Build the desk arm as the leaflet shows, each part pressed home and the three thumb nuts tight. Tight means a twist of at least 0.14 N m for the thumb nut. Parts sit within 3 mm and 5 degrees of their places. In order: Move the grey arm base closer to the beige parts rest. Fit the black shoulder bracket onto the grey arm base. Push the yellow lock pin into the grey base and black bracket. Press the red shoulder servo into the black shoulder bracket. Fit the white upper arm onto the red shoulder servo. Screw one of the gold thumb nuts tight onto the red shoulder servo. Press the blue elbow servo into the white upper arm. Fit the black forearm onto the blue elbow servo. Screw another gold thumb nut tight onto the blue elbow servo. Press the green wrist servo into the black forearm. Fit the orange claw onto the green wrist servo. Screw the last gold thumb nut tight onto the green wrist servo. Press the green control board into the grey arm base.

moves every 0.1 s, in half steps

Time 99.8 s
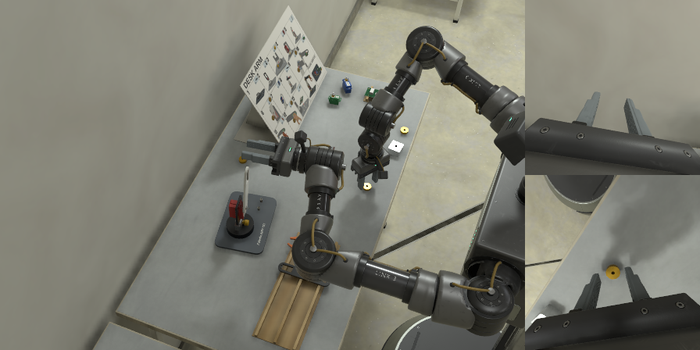C551 R569908567501600500413500451043e602801603 L478817529403496524522525594044e519818449

R500524500502504501500
R500508500
R501502498
hold
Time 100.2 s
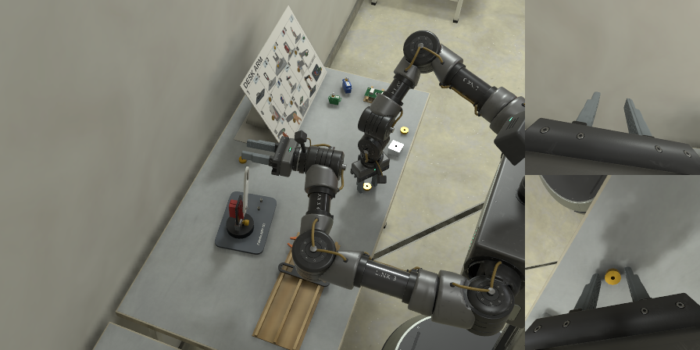C551 R569911567500600500412500453043e601803602 L478817529403496524522525594044e519818449

hold
R500500500500500500460
R500500500500500500460
R500500500500500500460
R500500500500500500466
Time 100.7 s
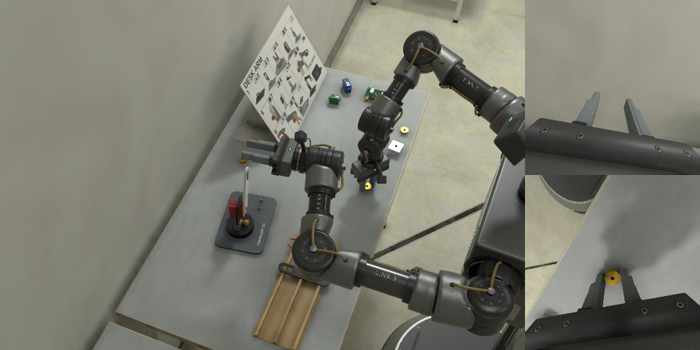C551 R569911567500600500412500453027e601803602 L478817529403496524522525594044e519818449

hold
hold
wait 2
R500486500
R498472499499502502500
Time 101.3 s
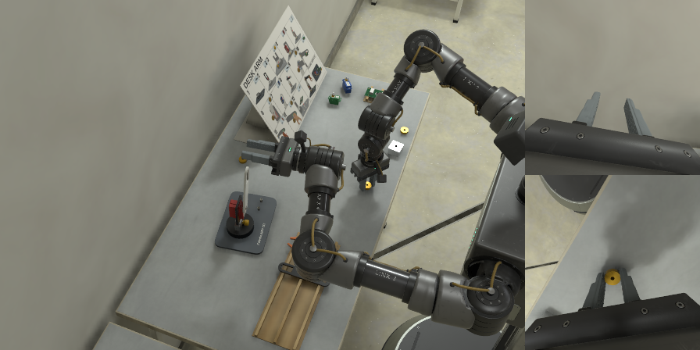C551 R569909567500600500412500453026e602802602 L478817529403496524522525594044e519818449

R488464496499510514500
R473458493499520529500
R457452481491530540500
R440448466482536549500
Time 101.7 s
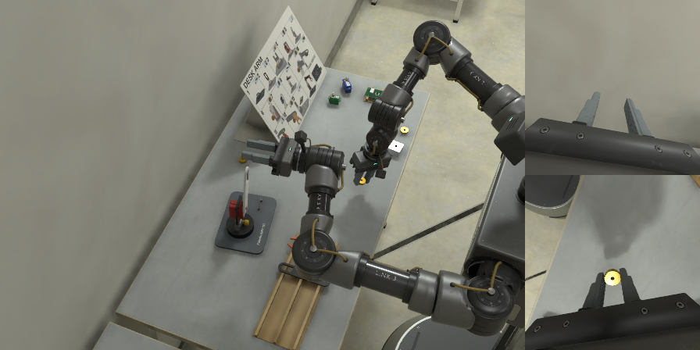C551 R563901565481598499408482466026e607799606 L478817529403496524522525594044e519818449

R428450453473536550500
R418454440466538550500
R410462434462538549500
R401466428457538548500
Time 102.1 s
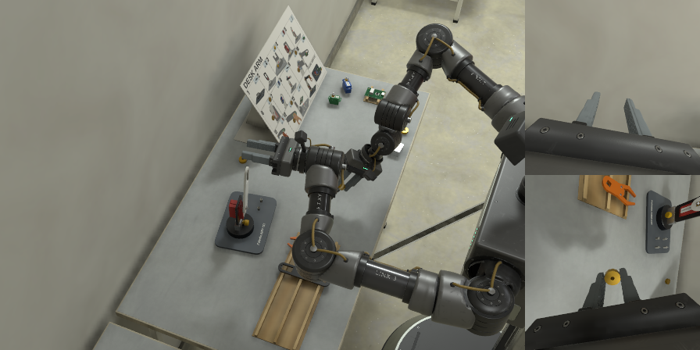C551 R545891553445583489417445501026e611805610 L478817529403496524522525594044e519818449

R396472429457540548500
R395476433457538548500e470592480
R397482437463536547500e467606471 Le500500500
R403484446468534544500e465610457
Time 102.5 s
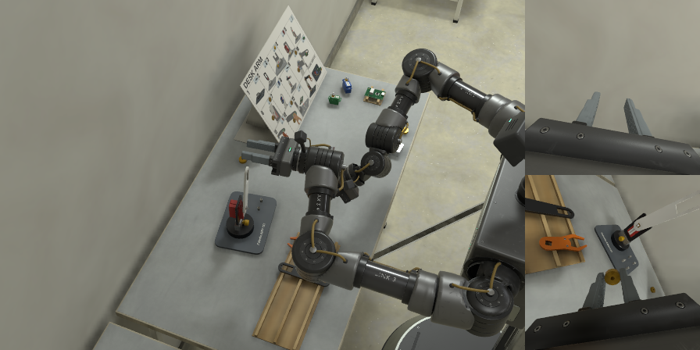C551 R520885537415551489450426545026e604824606 L477816529403496524522525594044e519819449

R416488459474532538500e463596448
R426496469481528536500e456576435
R424496472486528537500e439556414
R420496474487528538500
